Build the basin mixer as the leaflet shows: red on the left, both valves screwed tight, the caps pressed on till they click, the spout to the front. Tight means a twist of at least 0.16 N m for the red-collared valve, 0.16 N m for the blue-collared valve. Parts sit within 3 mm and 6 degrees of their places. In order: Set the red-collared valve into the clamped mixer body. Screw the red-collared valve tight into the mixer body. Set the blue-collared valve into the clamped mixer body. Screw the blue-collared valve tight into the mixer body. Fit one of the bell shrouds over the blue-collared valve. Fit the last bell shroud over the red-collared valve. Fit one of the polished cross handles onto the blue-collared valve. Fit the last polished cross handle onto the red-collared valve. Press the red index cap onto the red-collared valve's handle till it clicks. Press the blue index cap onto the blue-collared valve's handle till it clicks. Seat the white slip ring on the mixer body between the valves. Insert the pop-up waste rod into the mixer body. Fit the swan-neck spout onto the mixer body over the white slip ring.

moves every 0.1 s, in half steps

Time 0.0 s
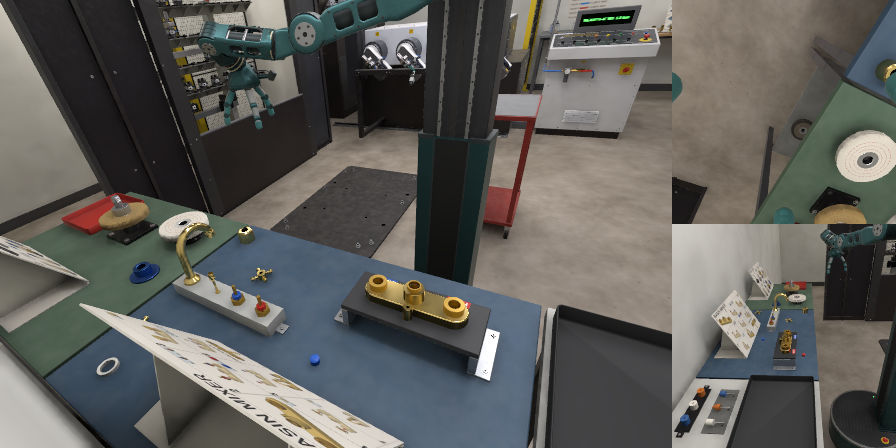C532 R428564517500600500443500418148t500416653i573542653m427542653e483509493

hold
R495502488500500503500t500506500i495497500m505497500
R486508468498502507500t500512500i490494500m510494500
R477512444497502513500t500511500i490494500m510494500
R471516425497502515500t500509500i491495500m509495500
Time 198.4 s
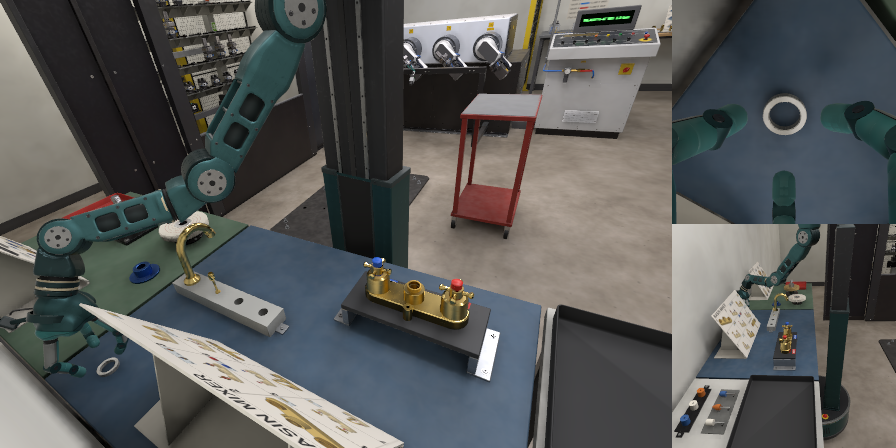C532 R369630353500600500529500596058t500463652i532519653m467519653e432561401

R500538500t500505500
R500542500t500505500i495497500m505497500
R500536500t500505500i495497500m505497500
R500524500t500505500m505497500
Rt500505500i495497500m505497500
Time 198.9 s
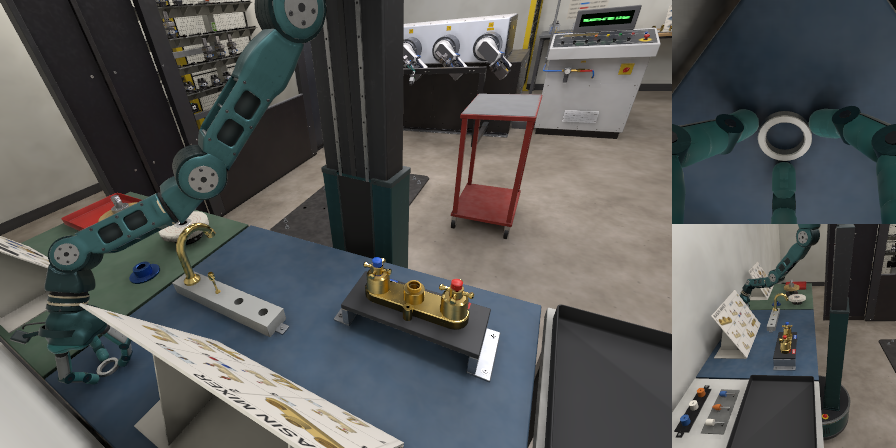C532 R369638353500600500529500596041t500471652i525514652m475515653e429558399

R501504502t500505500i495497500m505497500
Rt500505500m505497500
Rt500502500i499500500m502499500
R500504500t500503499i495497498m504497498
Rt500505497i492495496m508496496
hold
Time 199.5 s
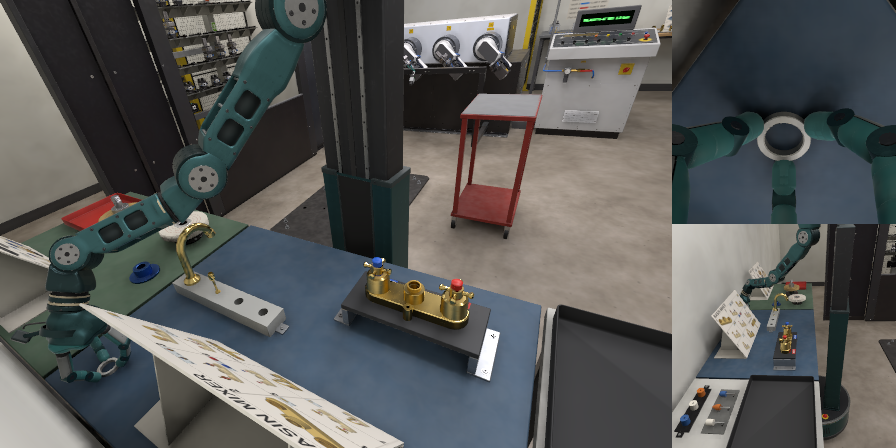C532 R369638353500600500529500596034t500474652i522513652m478513652e429558399

R500500500t500505498i493496497m507496497
R500492500
R504482502
R524468513500494500500
R547460525500486500500
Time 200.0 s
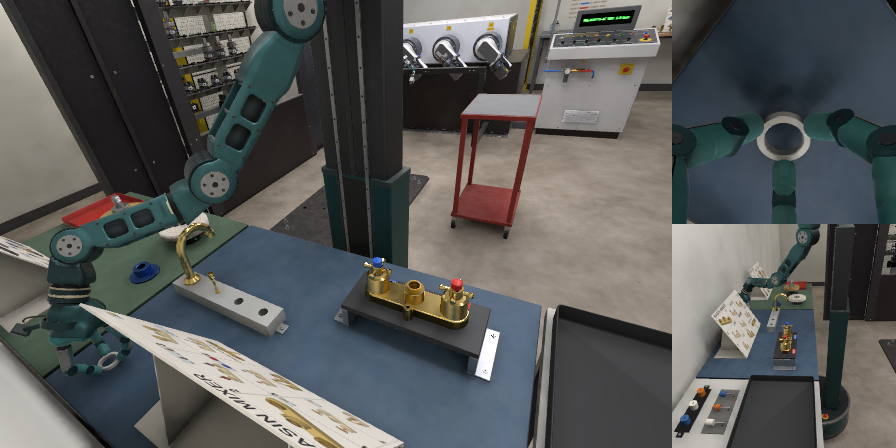C532 R372634354500600500526500597034t500474652i522513652m478513652e433562401

R571454537500478500500
R583452543500474500500
R590456542502472499500
R595460538502470499500
R598464533500468497500
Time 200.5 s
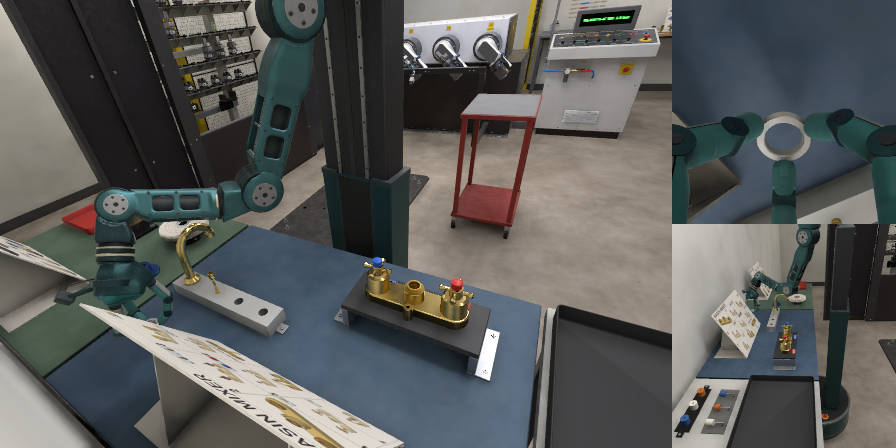C532 R395622365499600499502501600034t500474652i522513652m478513652e452576412

R601466527500466497500
R603470520502466499500
R607472515502464499500
R606474508503462497500
R607476499500462497500
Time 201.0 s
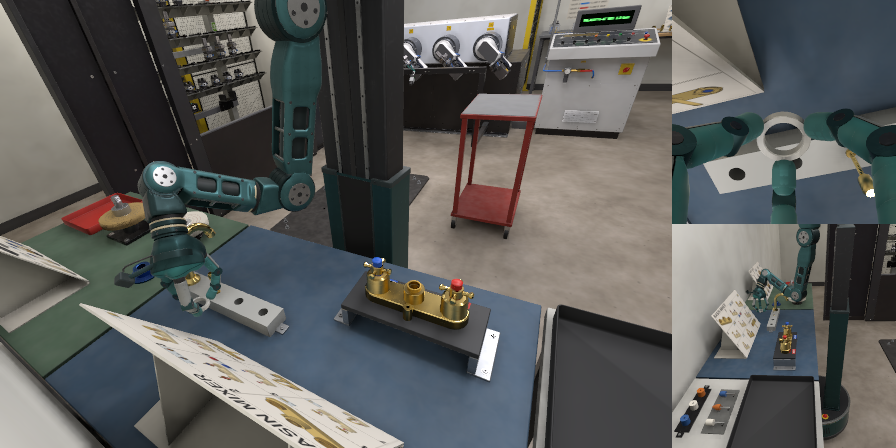C532 R423614369499600500470500595034t500474652i522513652m478513652e468581419

R607478494500462497500
R607480491502462499500
R606480487502464499500
R608480483500464497500
R608480480500464497500
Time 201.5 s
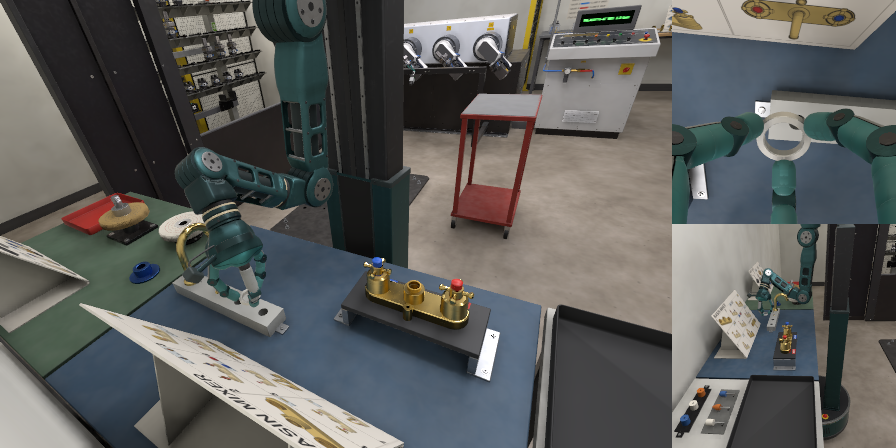C532 R451608365499600500440500580034t500474652i522513652m478513652e478582424

R608482480500462497500
R607482478500464497500
R608482480499464498500
R608484483499464498500
R606484484500464497500
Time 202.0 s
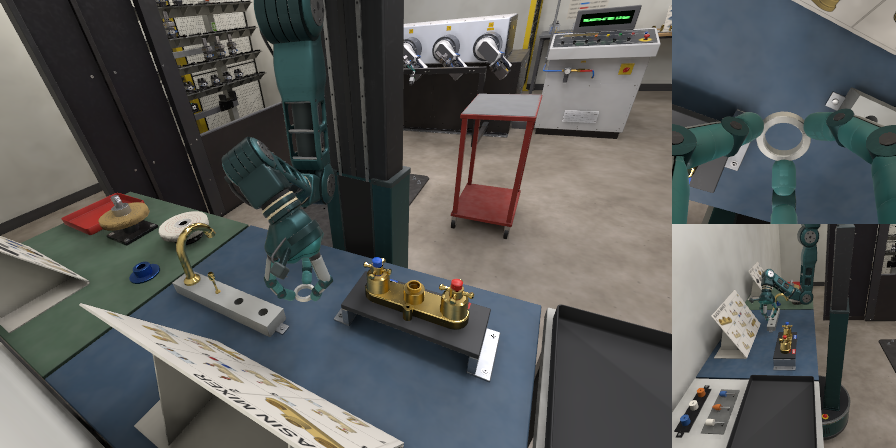C532 R479604361499600500417499556034t500474652i522513652m478513652e480582424

R608484485500464497500
R612486490500464497500
R611490498500462497500
R610492504500462497500
R610496512500462497500
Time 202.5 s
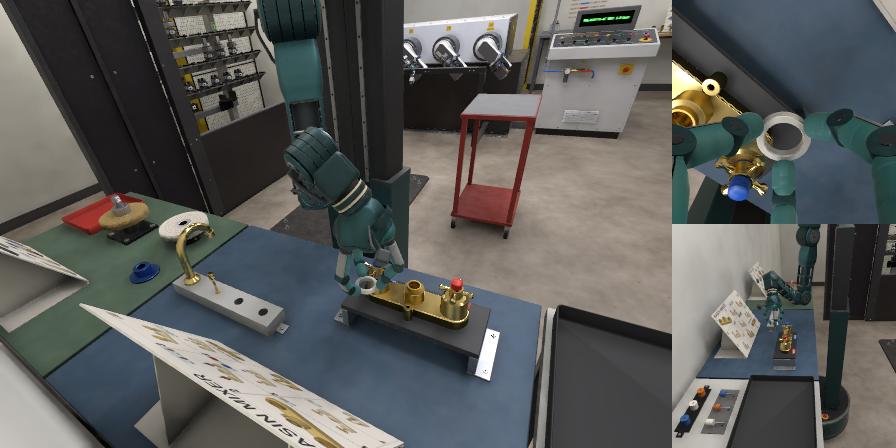C532 R508601360499600500403499526034t500474652i522513652m478513652e483582418

R608500519500464497500
R600508529500466497500
R585516533500468497500
R552522524500480497500
R519524510
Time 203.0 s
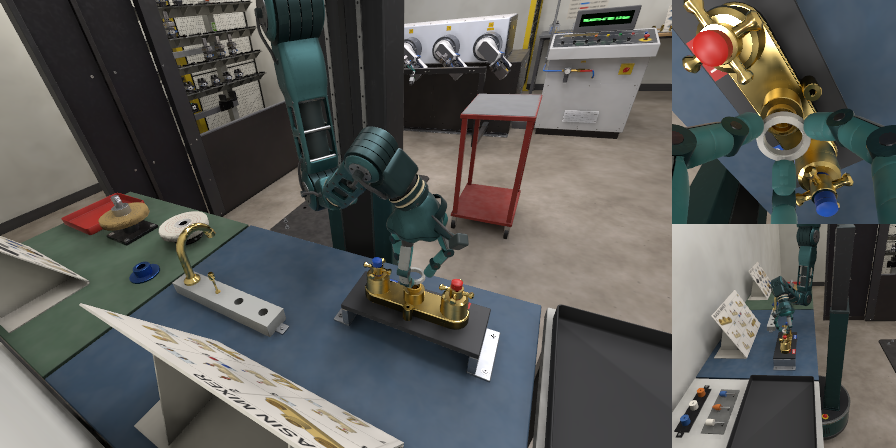C532 R528604366499600500400499501034t500474652i522513652m478513652e487582417

R503518500
R499508498
hold
Ri494496498m506496498
hold
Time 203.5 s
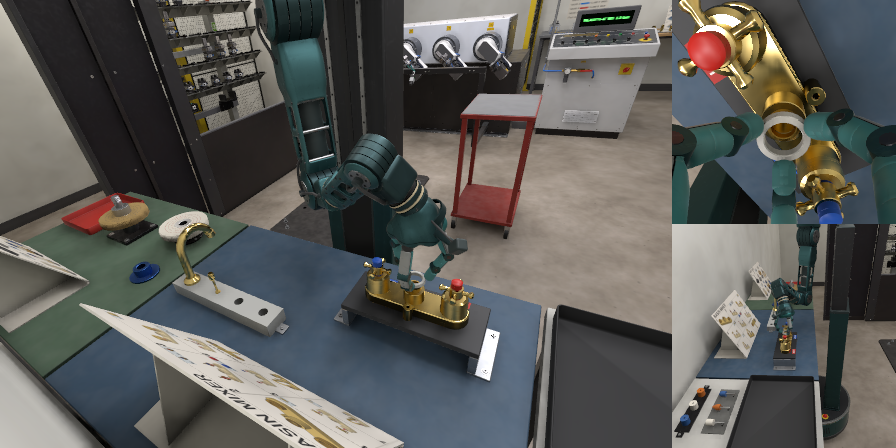C532 R528606366500600500400500501034t500475652i522513652m478513652e486582418

hold
R500506500
R500514500
R501516502
R501512502
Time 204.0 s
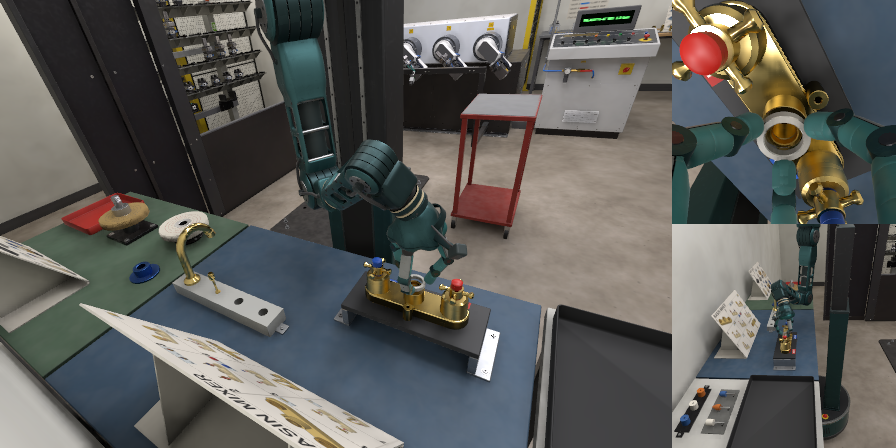C532 R528608366500600500400500502034t500475652i522513652m478513652e485582419

R500506500
hold
hold
R500508500
R500512500
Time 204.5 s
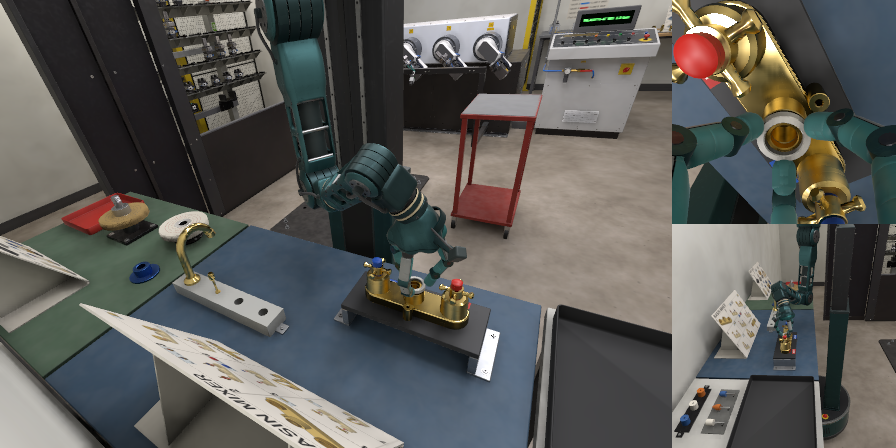C532 R528610366500600500400500501034t500475652i522513652m478513652e485582420

R500510500
R500506500
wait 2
Rt500502499i497498499m503498499
R500500500t500501500i499500500m500500501
Rt500499500i501500500m499500500
R500496500t500498500i501501500m499501500
R500486500t500498500i502501500m498501500
